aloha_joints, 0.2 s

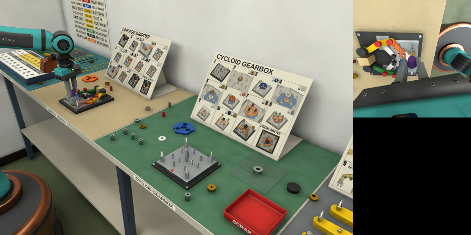R joints 40 -14 116 0 78 -126, 405 -291 935, 0 0 -100, -100 8 0, 22. Base. Camera -473 -1258 1498, 77 39 -50, 44 -90 0
[0.702, -0.239, 2.018, -0.002, 1.359, -2.196, 0.20, 0.000, 0.000, 0.000]

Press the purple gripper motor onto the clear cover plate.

[0.698, -0.240, 2.036, 0.001, 1.345, -2.193, 0.00, 0.000, 0.000, 0.000]
